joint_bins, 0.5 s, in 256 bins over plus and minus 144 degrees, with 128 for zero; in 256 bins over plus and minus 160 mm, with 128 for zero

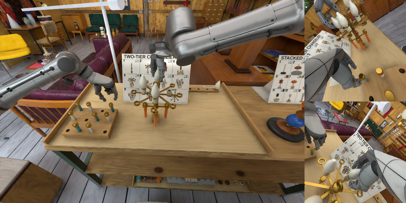R joints 116 52 -98 120 75 -54 76, 611 -1 1061, 0 -2 -100, 90 43 -1, 38, tips 14 23 134, 26 78 135, 7 78 136, -11 44 71. L joints 49 68 -34 116 101 -71 -22, 582 246 938, 0 0 -100, -26 97 0, 21, tips 14 -25 135, 16 -78 136, 7 -47 80, -11 -44 71. Torso joints 629. Base. Camera 139 5 1334, 74 3 -67, 4 -100 0

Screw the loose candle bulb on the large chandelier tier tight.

115 127 147 114 161 126 57 90 128 129 128 128 128 128 128 126 128 128 128 128 128 128 128 128 128 128 128 52 128 128 128 128 128 128 128 128 128 128 128 128 128 128 128 128
